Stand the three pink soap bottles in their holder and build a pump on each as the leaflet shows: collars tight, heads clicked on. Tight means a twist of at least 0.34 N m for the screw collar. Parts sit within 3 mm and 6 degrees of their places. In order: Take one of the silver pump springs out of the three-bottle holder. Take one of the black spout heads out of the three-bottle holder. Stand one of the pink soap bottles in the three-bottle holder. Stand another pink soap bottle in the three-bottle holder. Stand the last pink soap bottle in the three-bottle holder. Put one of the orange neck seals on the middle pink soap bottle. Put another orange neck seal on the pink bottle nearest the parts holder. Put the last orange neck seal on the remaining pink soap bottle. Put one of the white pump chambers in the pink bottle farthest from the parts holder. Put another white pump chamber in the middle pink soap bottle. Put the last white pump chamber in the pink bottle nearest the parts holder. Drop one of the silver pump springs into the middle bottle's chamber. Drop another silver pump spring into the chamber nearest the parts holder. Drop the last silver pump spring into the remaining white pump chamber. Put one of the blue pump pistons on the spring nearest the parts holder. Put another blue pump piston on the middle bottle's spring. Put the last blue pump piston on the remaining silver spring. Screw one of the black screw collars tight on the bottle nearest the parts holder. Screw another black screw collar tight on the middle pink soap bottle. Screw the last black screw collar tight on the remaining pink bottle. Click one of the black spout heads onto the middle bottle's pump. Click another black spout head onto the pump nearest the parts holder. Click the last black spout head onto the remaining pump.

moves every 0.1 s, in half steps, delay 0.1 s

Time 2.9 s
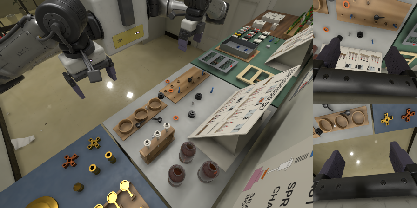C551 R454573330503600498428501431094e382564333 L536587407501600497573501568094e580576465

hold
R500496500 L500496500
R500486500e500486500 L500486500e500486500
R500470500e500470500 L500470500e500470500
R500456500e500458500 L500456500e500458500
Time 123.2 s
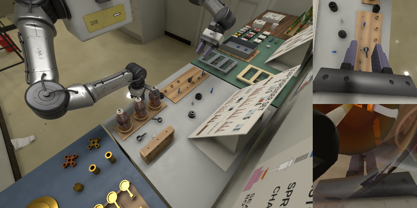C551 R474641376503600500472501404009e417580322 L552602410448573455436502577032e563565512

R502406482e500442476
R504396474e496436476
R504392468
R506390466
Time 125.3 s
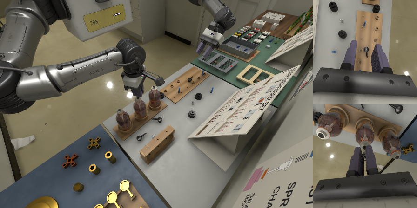C551 R478607352503600500472501404009e408559313 L552602410448573455436502577032e563564512

R500512502
R500512500
R500512500e502498500
R500512500
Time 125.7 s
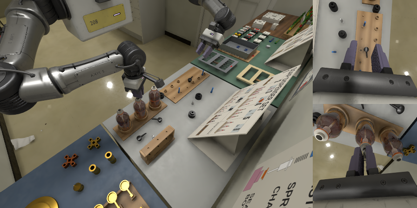C551 R478610353503600500472501404009e408559313 L552602410448573455436502577032e563565512

R500510500
R500510500
R500512500
R500512500
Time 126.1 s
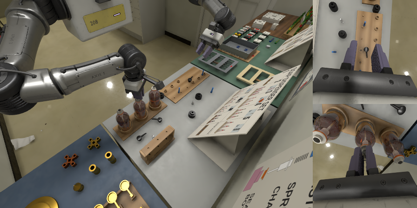C551 R478612353503600500472501404009e408560313 L552602410448573455436502577032e563565512

R500512500
R500510500
hold
hold
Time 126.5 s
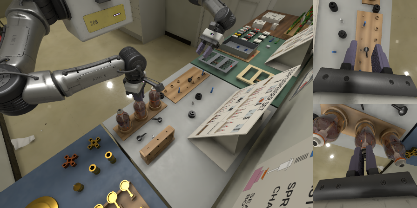C551 R478614353503600500472501404009e408561314 L552602410448573455436502577032e563565512

hold
R500500500500500500510
hold
hold
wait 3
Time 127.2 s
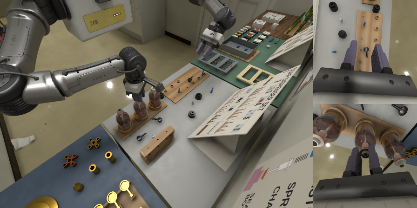C551 R478614353503600500472501404019e408561314 L552602410448573455436502577032e563565512

hold
hold
R500474500
R506452502500500500507
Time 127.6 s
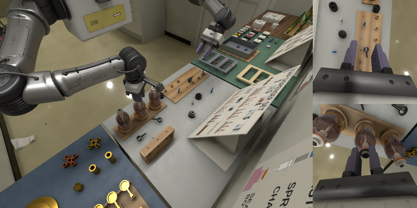C551 R478614353503600500472501404019e408561313 L552602410448573455436502577032e563565512

R536452508
R570466518
R594480529
R602494531
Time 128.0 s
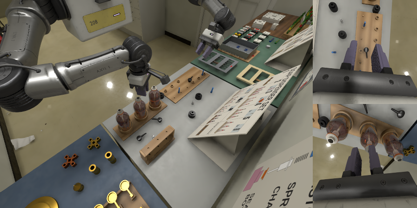C551 R488605355503600500472501404025e421557316 L552602410448573455436502577032e563565512

R604508531e594500541
R602518531
R600532529
R594546529
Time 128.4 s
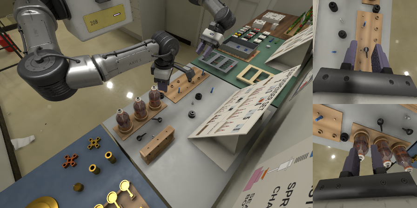C551 R510607362502600500472501404026e441559326 L552602410448573455436502577032e563565512

R586560527
R582570525
R578574522
R578576522
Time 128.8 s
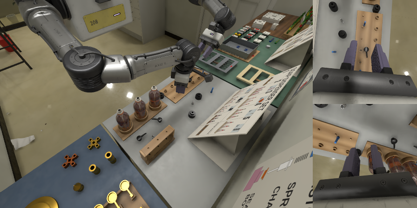C551 R530622368502600500472501404026e456566341 L552602410448573455436502577032e563565512

R578576522
R574576520
R548568512
R520556504
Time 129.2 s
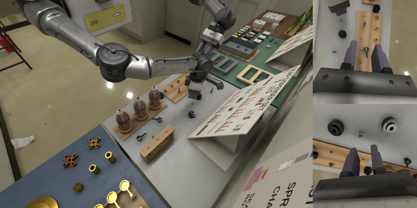C551 R545637372502600501472501404026e468573360 L552602410448573455436502577032e563565512

R504534496
hold
hold
hold
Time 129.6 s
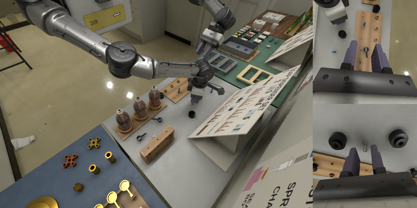C551 R545641372503600500472501404026e468575363 L552602410448573455436502577032e563565512

R500514500
R500528500500500498500
R500532502
R500524502
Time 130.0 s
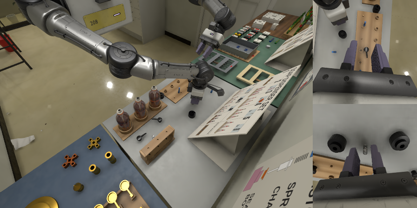C551 R545645372504600500472501404026e469578365 L552602410448573455436502577032e563565512

hold
hold
hold
R500502500500500500496
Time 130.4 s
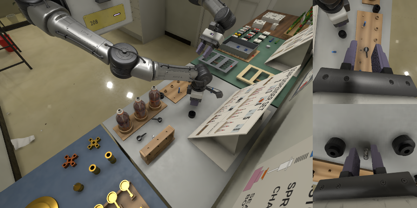C551 R545647372504600500472501404026e469578366 L552602410448573455436502577032e563565512

hold
R500500500
hold
R500500500500500500496
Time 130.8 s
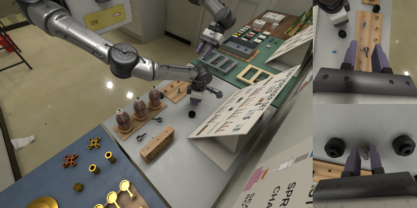C551 R545647372504600500472501404018e469578366 L552602410448573455436502577032e563565512

R500500500
R500500500500500500496
hold
R500500500498500500496
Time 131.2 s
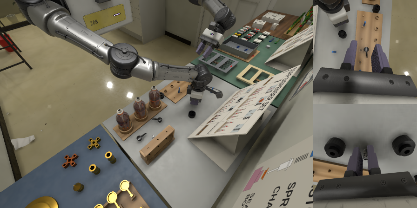C551 R545647372504600500472501404014e469578366 L552602410448573455436502577032e563565512

hold
R500500500500500500497
hold
hold
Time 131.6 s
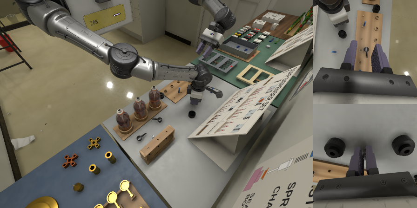C551 R545647372504600499472501404009e469578366 L552602410448573455436502577032e563565512

hold
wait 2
R500474500e500480482
R498448500
R478428496
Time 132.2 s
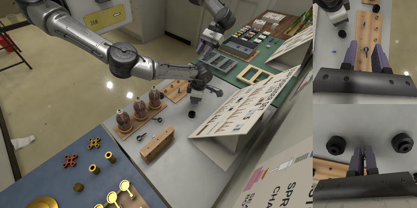C551 R545642372504600499472500404009e468575362 L552602410448573455436502577032e563565512

R450424496
R424426496
R414430495
R410430495e435464416
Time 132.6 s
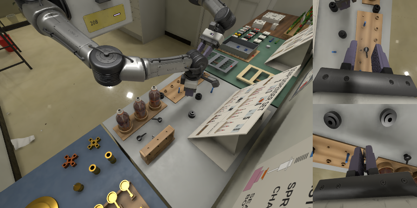C551 R532626371504600499472500404009e457569343 L552602410448573455436502577032e563565512

R408430495
R406430493
R406432493
R406432495
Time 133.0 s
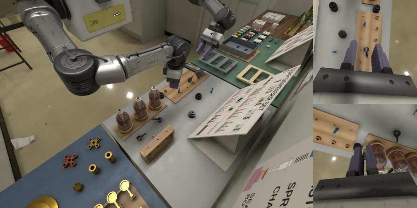C551 R512611370505600499472500404009e443561328 L552602410448573455436502577032e563565512

R410436495
R426462496
R448488498
R474506500
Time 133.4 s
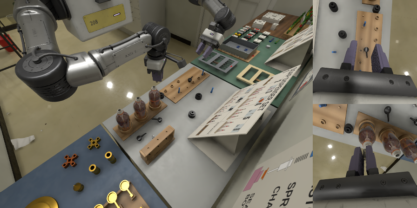C551 R495603369504600499472501404009e432558321 L552602410448573455436502577032e563565512

R492512500502500502500
R500514500
R500512500e500500500
R500512502
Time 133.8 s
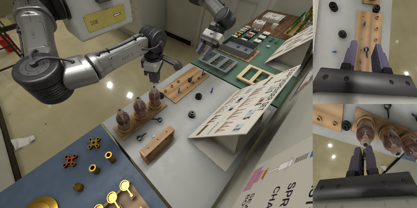C551 R495605369503600500472501404009e431559321 L552602410448573455436502577032e563565512

R500510500
R500506500
hold
hold
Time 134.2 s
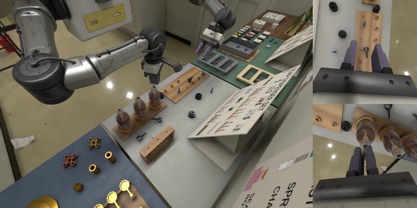C551 R495606369504600500472501404009e431559321 L552602410448573455436502577032e563565512

R500504500
R500508500
R500510500
R498512500
R500512500
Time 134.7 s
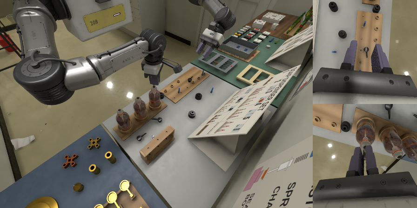C551 R495608369504600500472501404009e431560321 L552602410448573455436502577032e563565512

R500512500
R500512500
R500512498
R500512498
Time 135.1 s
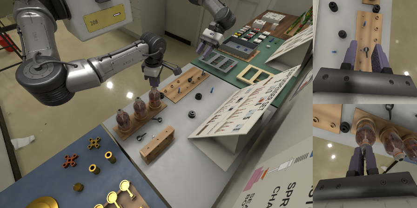C551 R495611369503600500472501404009e430562321 L552602410448573455436502577032e563565512

R500512500
R500512502
R500512500
R500508500
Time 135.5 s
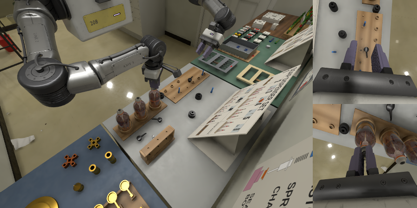C551 R495613369504600500472501404009e430563321 L552602410448573455436502577032e563565512

R500504500
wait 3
R500500500500500500510
hold
hold
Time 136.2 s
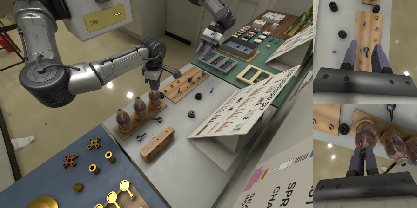C551 R495614369504600500472501404009e430564321 L552602410448573455436502577032e563565512

hold
hold
hold
hold
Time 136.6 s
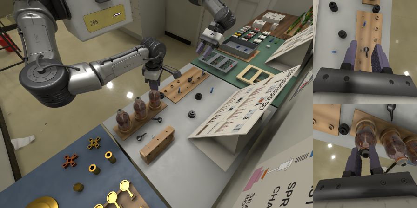C551 R495614369504600500472501404019e430564321 L552602410448573455436502577032e563565512

hold
R500476500
R500458496500496500504
R500470474500478500500
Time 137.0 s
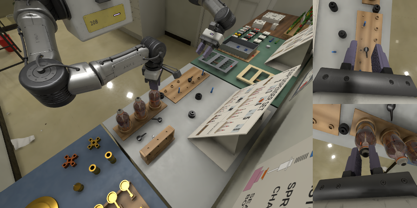C551 R495611369504600500472501404019e430561321 L552602410448573455436502577032e563565512

R498500448500460500500
R496530428500446500500
R495552418500436500504
R497562416498432500497e466506488
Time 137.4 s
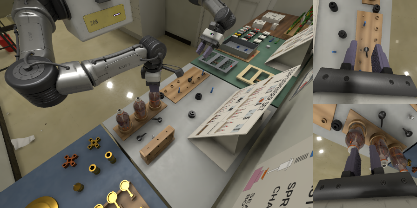C551 R494614355503600502510501401023e424561318 L552602410448573455436502577032e563565512

R497564414498432500500
R497562416500432500500
R495562418500432500500
R497562420500432500500
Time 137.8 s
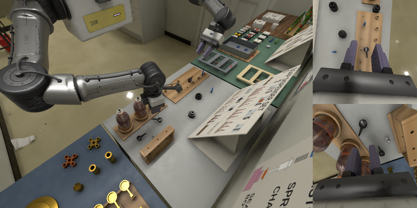C551 R494628336502600503557501418020e418564317 L552602410448573455436502577032e563565512

R498560424498434500500
R500556450498446500500
R500548480500462500500
R500528498500480498500
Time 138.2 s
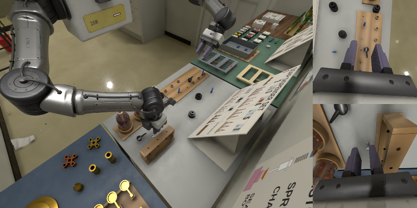C551 R494639324500600503583501444020e418568318 L552602410448573455436502577032e563565512

hold
hold
hold
hold
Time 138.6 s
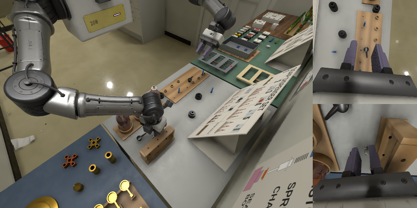C551 R494641324501600503586501448020e418569318 L552602410448573455436502577032e563565512

hold
R502514500
R502528500500500502500
R502532500e512512508
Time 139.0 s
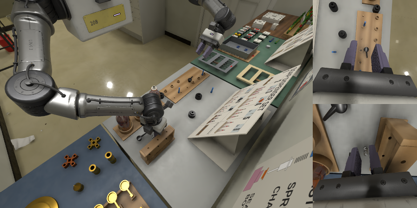C551 R495645324500600503586501448020e419571319 L552602410448573455436502577032e563565512

R500524502e506504504
R500512500
hold
hold
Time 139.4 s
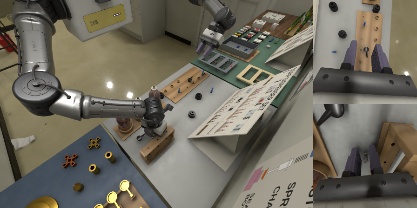C551 R495647324500600503585501448020e420571319 L552602410448573455436502577032e563565512

R500500500500500500496
hold
hold
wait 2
R500500500500500500496
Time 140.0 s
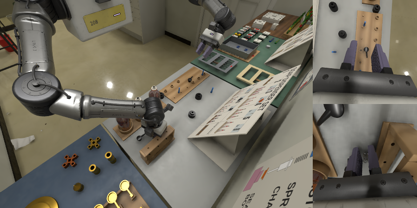C551 R495647324500600503585501448012e420571319 L552602410448573455436502577032e563565512

hold
R500500500500500500497
hold
R500500500500500500497
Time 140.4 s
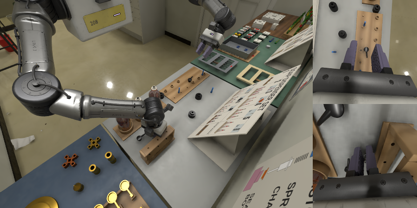C551 R495647324500600503585501448009e420571319 L552602410448573455436502577032e563565512

hold
hold
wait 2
R498474500
R490446504
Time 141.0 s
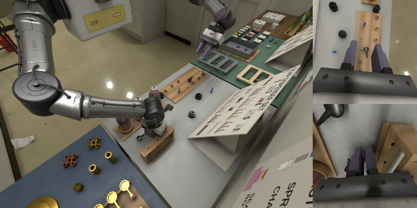C551 R494643325500600503586501448009e420570319 L552602410448573455436502577032e563565512

R470426512
R448418520
R434414526
R432414528e434452478
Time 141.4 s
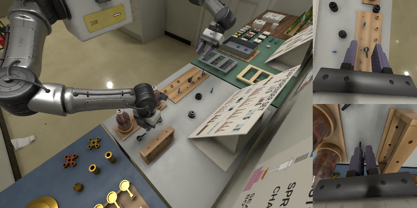C551 R483626329501600502586501448009e409562314 L552602410448573455436502577032e563565512

R432414528e434450482
R432414528e434452486
R430414530e434458490
R432420530e440460494
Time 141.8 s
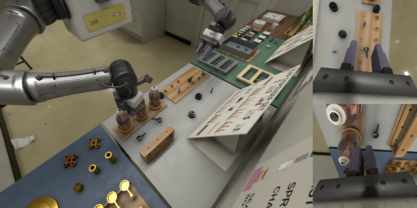C551 R468608335501600502585500448009e394552310 L552602410448573455436502577032e563564512

R446448524502500500500
R464478516
R482500508
R494510502
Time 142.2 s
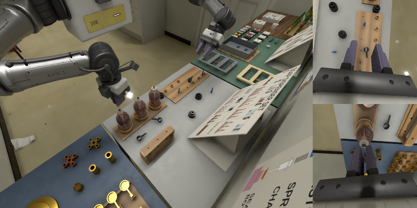C551 R462603338501600503585500448009e387548310 L552602410448573455436502577032e563565512

R500514502
R500512502
R500512500
R500512500
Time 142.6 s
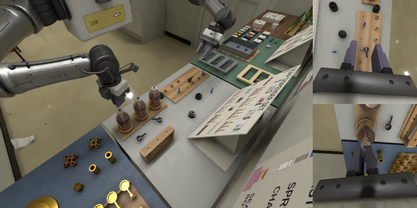C551 R462606338501600503585501448009e387550310 L552602410448573455436502577032e563565512

hold
hold
hold
R500502500
R500506502
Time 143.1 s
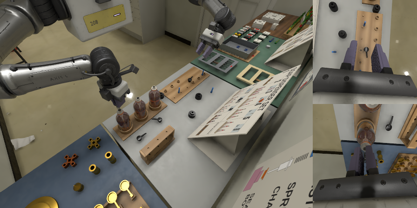C551 R462607338501600503585501448009e387550310 L552602410448573455436502577032e563565512

R500510502
R502510502
R500510500
R500510500
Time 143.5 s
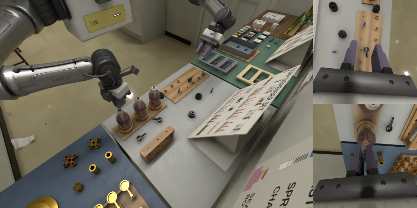C551 R462609338501600503586501448009e387551310 L552602410448573455436502577032e563565512

R500510500
R500510500
R500510500
R500510500
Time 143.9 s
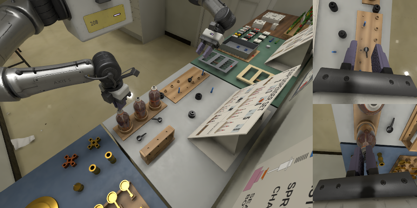C551 R462611338501600503586501448009e387553310 L552602410448573455436502577032e563565512

R500510500
R500510500
R500510500
R500510500
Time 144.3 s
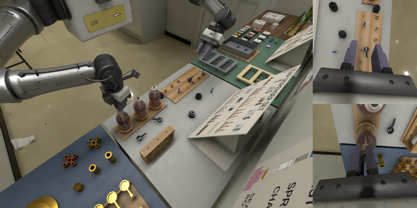C551 R462613338501600503585501448009e388554311 L552602410448573455436502577032e563565512

R500508500
hold
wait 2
R500500500500500500510
hold
